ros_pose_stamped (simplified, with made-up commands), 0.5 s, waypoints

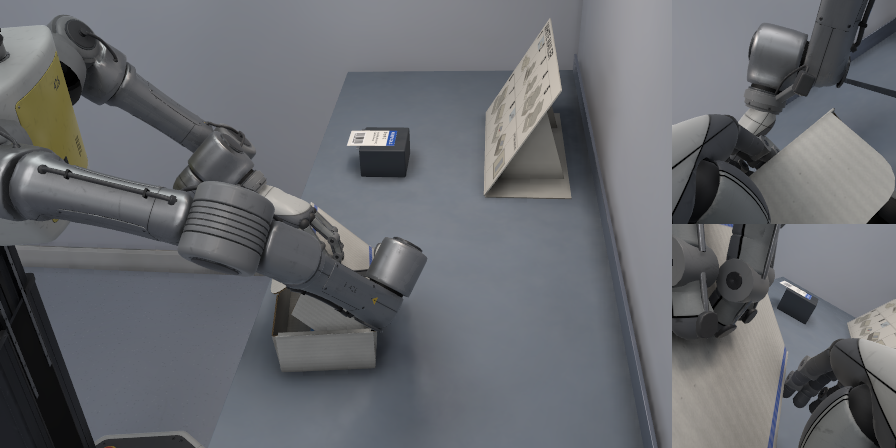R 648 -45 69, -12 23 -97, 15 97 21, 89, tips 10 -2 134, 25 104 135, 7 103 135, -11 104 131. L 511 -69 159, 14 -17 -98, -94 28 -19, 104, tips 8 13 132, 25 -114 134, 7 -113 135, -12 -113 132. Base. Camera 631 -1181 988, -4 83 -56, 100 -1 -8
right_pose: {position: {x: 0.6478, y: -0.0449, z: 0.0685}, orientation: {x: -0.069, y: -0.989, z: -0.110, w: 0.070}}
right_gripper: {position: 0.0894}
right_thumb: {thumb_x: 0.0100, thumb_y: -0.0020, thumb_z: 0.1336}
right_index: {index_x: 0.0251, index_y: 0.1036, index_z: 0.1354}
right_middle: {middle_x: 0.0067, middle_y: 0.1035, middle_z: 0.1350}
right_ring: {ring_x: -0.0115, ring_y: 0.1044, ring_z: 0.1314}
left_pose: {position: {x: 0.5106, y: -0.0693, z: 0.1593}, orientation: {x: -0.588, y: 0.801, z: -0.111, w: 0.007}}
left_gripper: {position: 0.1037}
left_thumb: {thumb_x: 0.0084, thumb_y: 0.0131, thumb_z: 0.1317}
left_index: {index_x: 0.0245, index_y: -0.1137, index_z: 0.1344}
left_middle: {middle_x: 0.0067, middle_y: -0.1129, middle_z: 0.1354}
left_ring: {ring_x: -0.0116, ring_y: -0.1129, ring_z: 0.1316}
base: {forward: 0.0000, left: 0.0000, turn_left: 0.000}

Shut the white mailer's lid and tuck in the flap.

right_pose: {position: {x: 0.6482, y: -0.0448, z: 0.0685}, orientation: {x: -0.069, y: -0.989, z: -0.110, w: 0.070}}
right_gripper: {position: 0.0892}
right_thumb: {thumb_x: 0.0105, thumb_y: -0.0018, thumb_z: 0.1339}
right_middle: {middle_x: 0.0067, middle_y: 0.1037, middle_z: 0.1350}
right_ring: {ring_x: -0.0114, ring_y: 0.1046, ring_z: 0.1314}
left_pose: {position: {x: 0.5282, y: -0.0691, z: 0.1365}, orientation: {x: -0.587, y: 0.801, z: -0.115, w: 0.012}}
left_gripper: {position: 0.0922}
left_thumb: {thumb_x: 0.0094, thumb_y: 0.0064, thumb_z: 0.1341}
left_index: {index_x: 0.0246, index_y: -0.1114, index_z: 0.1355}
left_middle: {middle_x: 0.0066, middle_y: -0.1128, middle_z: 0.1356}
base: {forward: 0.0000, left: -0.0002, turn_left: 0.000}
